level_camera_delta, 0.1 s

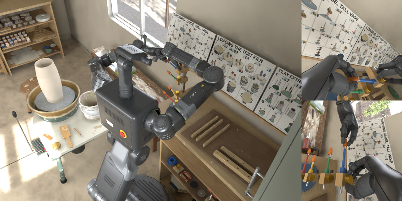R 176 923 1327, 46 89 1, -1 0 100, 19, tips 15 30 124, 24 64 125, 6 63 125, -10 43 56, -22 42 51. L 107 951 1440, 52 31 -80, -84 0 -55, 8, tips 15 -35 125, 24 -57 126, 6 -59 125, -10 -43 56, -22 -41 51. Base. Camera 1315, 0 67 74, 100 0 0

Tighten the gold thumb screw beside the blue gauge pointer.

R500500499499478500502t500499500i500501500m500501500r500499500l500500500 L500500500500500500492t502487496i499507497m500506498r500500500l500500501 B500500500
